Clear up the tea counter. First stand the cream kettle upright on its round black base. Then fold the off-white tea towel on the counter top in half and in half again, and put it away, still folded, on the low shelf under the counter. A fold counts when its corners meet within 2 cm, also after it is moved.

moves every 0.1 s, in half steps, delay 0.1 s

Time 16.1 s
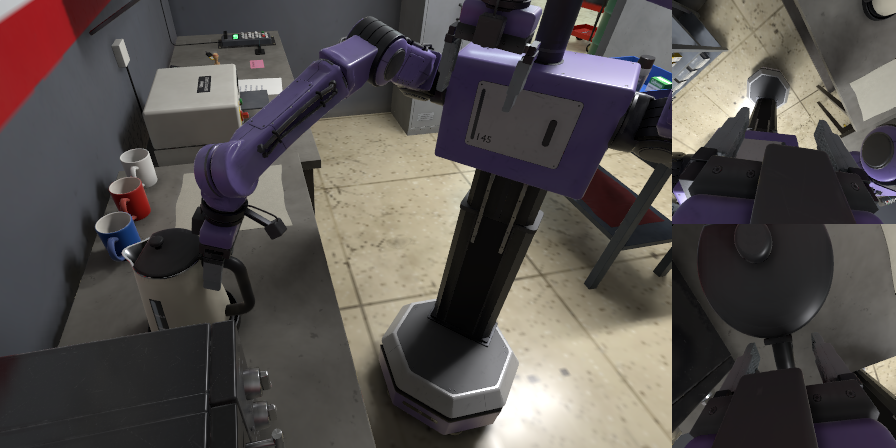C541 R449629374476597502506500600079e520554433 L553570401490599506417488555090e636539371

R498440608500492481500 L451632538521500531500
R494468631500490477505 L450630540520500533500
R492490643500488477500 L450630540520500533500
R493500646502488477503 L452630540520500533496
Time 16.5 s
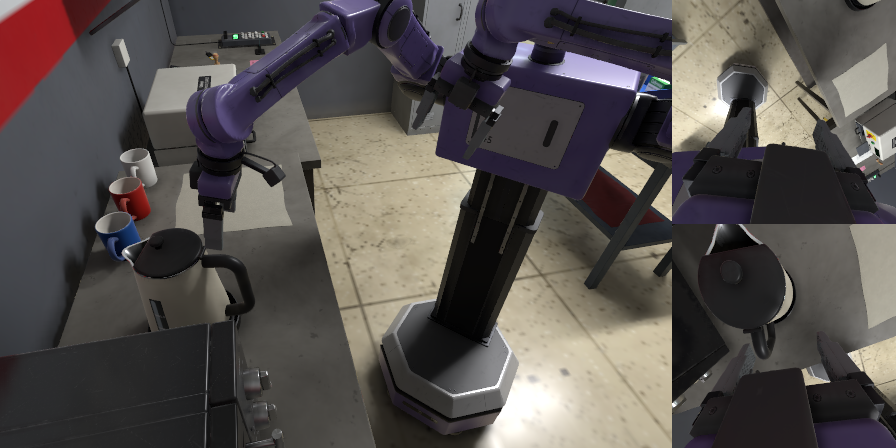C541 R450618390485599500501500600089e519541445 L545592407473595518421468552090e634553360

R495510647501488479500 L453630537520500533500
R496520645502490482500 L453630537520500533496
R500534644501490485500 L454632535522502533500
R502544640501490490500 L453630537520502533500
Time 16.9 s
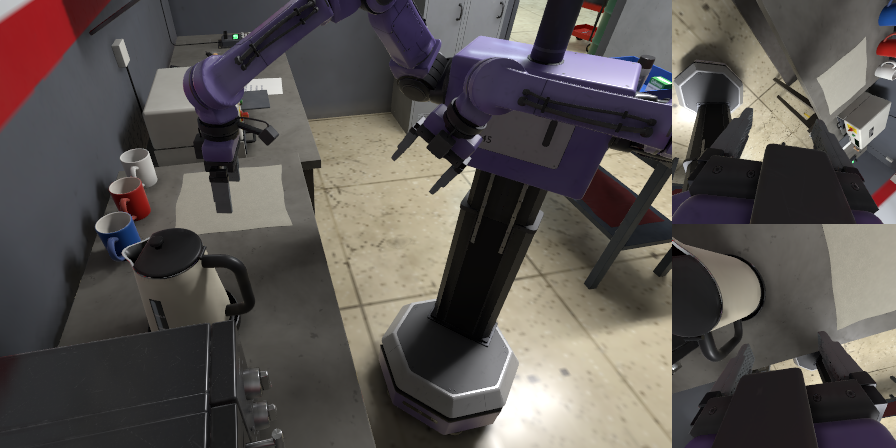C541 R449620414496600500495500600092e515533460 L537613413457586528428449547085e632569353

R507554638502492494500 L454630535520500533500
R509560632501492496500 L454630535520500533497
R511564631501494498500 L456630535520500533500
R512566629501494498500 L456630535520500533500
